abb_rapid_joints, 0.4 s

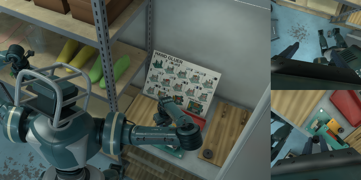R joints 26 118 -47 134 -83 60 172, 250 -416 164, 0 0 -100, 54 -84 0, 23. L joints 130 60 -75 128 -39 113 -118, 229 221 432, 0 0 -100, -34 -94 0, 110. Torso joints 380. Base. Camera -504 -402 1421, 61 11 -79, 14 -99 -2
T_ROB_R: MoveAbsJ [25.7,117.9,-47.1,134.1,-83.2,59.7,172.3], vmax, fine, tool0;
T_ROB_R: g_MoveTo 23.5;
T_ROB_L: MoveAbsJ [130.3,59.9,-74.8,127.9,-39.5,112.7,-118.1], vmax, fine, tool0;
T_ROB_L: g_MoveTo 110.0;
Set_torso [380.1];
Set_base [0.0,0.0,0.0];

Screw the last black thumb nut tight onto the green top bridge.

T_ROB_R: g_MoveTo 38.5;
Set_base [0.0,-0.1,0.0];
